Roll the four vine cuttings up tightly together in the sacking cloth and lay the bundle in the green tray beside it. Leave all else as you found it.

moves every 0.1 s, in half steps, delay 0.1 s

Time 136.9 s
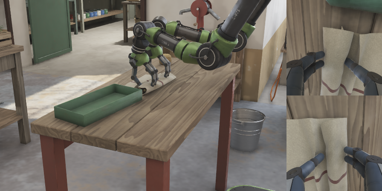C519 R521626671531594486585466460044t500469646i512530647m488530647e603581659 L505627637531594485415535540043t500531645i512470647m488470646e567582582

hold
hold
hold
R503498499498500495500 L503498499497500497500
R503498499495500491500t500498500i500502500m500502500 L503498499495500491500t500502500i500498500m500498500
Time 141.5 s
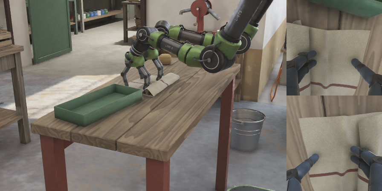C519 R509630677504600498590496457068t500458646i512543647m488543647e607584658 L492631643504600498410505543081t500549645i512451647m488451647e571584580

R508506497t500489500i500509500m500509500 L509504495500500500500t500505500
R508506497t500491500i500506500m500506500 L509504495t500507500i500496500m500496500
R508506497t500490500i500506500m500506500 L509504495500500500500t500506500
R508506497t500490500i500506500m500506500 Lt500507500i500496500m500496500
R508504497t500490499 L508504497t500506500
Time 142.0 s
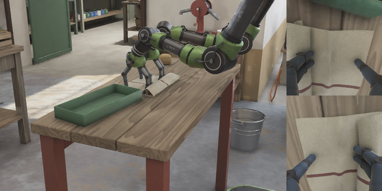C519 R510630676503600499590497457089t500446646i512552647m488552647e609585658 L494631643503600498410503543092t500556645i512447647m488447647e572585579

R508504497t500491499i500505500m500505500 L508504497t500506500i500496500m500496500
R508504497t500493499 L508502497
R508504497t500493499i500504500m500504500 L508502497t500505500i500494500m500495500
R508504497500500500500 L507502494i500495499
Lt500502500i500495499
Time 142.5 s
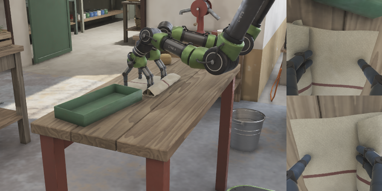C519 R511630676503600499590497457105t500436645i512558647m488558647e610585658 L495631642503600498410503543105t500564645i512442647m488442647e573585578

Rt500498500 Li500499500m500501500
Rt500501501 Lt500493502i500504501m500504501
Rt500507502i500498500m500498500 Lt500487502i500508501m500508501
Rt500511502i500495500m500495500 Lt500483502i500511501m500511501
Rt500515502i500492501m500492501
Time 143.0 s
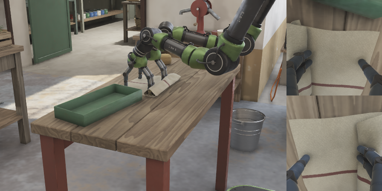C519 R511630676502600499590497457102t500438646i512557647m488557647e610585657 L495631642503600498410503543093t500557647i512446647m488447648e573586578

R505504498 Lt500492500i500505500m500505500
Rt500507500i500496500m500496500 Lt500509499i500491499m500490499
Rt500493499i500507499m500507499 Lt500512498
Rt500490499 Lt500513498m500490499
Rt500490499 L503504499t500509498
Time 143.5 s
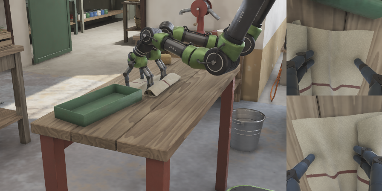C519 R511630675502600499590498457094t500444646i512555647m488555647e611586657 L495631642503600498410503543100t500560646i512443647m488443647e573586578

Rt500493498
Rt500496499
Ri500502500 Lt500501500
Rt500499500 Lt500499501
Rt500496500i500506500m500505500 Lt500502501i500495500m500495500
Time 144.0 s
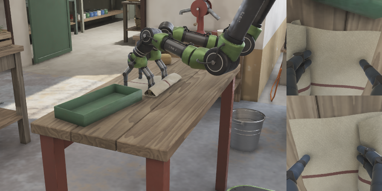C519 R511630675503600499590497457107t500435645i512559647m488559647e611586657 L495631642503600498410503543108t500566644i512441647m488441647e573586578

Ri500506499 L501500498500500500500
R503500499t500496500i500507499 L501500498i500495500
Rt500495500i500508499m500504500 L503500499t500504500i500495500m500496500
R504502500t500495500i500508499m500504499 Lt500505500i500495500m500495500
Rt500495500m500505500 Lt500505500i500495500
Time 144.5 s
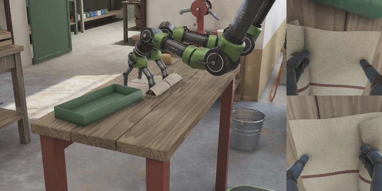C519 R512630675503600499590497457119t500430645i512568646m488565647e611586657 L495631642502600498410503543117t500569645i512435647m488434647e574586578

R504502500500500500500t500496500 L503500497t500504500
R504502500i500501500m500502500 Li500497499
Rt500498500
Rt500502501i500497501m500499500 Lt500495502i500502501m500503501
Rt500507502i500494502m500496501 Lt500489503i500506502m500507502
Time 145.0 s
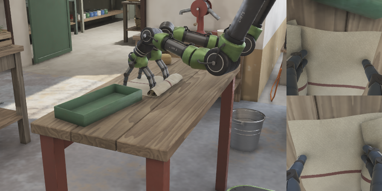C519 R512630675502600499590497457125t500427646i512570646m488569647e611586657 L495631642503600498410503543124t500573646i512432647m488431647e574586577

Rt500512503i500491502m500492502 Lt500485503i500509502m500510502
Rt500513503i500491502m500492502 L503502499t500487503
Rt500510502 Lt500504498i500494498m500494498
Rt500496498i500507498m500506498 Lt500508497
Rt500493497m500508498 Lt500510497
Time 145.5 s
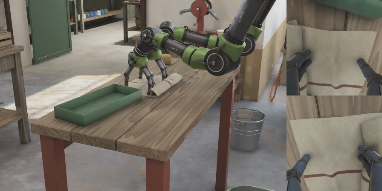C519 R512630675502600499590498457108t500436647i512561649m488561649e611586657 L495631642502600499410503543111t500565647i512436648m488437648e574586577

Rt500492497 Lt500507497
Rt500494498i500503499
Lt500502499
hold
Rt500499500 Lt500499501
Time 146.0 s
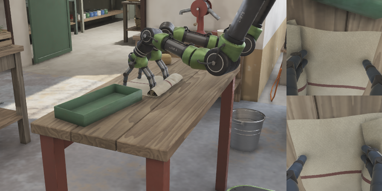C519 R512631675502600499590497457124t500427644i512568647m488568647e611586657 L496631642503600498410503543125t500574644i512432647m488432647e574586577

Rt500500501 Lt500498501
Rt500501501
R503500499t500499501i500503500m500503500 Lt500500501i500497500m500497500
L503500499t500500501
Rt500496500i500505500m500504500 L503502497t500502501i500495500m500496500
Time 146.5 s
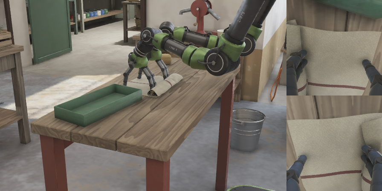C519 R512630675502600499590498457126t500427646i512571647m488571647e612586657 L496631642503600498410503543126t500573645i512429647m488429646e574586577

R503502497i500503500
L503502499
Ri500501500 Lt500501500i500498499
hold
hold
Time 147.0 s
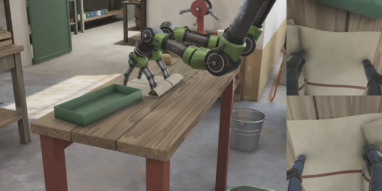C519 R512630675502600499590498457126t500425646i512573647m488573647e612586657 L496631642502600498410503543126t500575646i512428647m488427646e574586577

Ri500502499m500501499 Lt500501500i500497499
hold
Rm500502499 Li500497499
Rm500501500
Rt500500499
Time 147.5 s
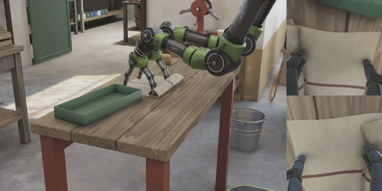C519 R512630675502600499590498457126t500424646i512573647m488573646e612586657 L496631642502600498410503543126t500575646i512426647m488427646e574586577

hold
Lt500500499
hold
hold
Li500498498
